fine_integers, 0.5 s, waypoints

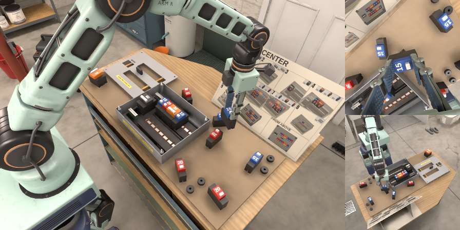R 585 -151 179, 0 0 -100, -43 -90 0, 37. Base. Camera 80 -432 774, 43 50 -75, 75 -66 -1
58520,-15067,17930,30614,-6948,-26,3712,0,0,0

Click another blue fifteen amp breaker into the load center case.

53074,-7187,17993,26265,-17200,-193,2464,-3,1,0
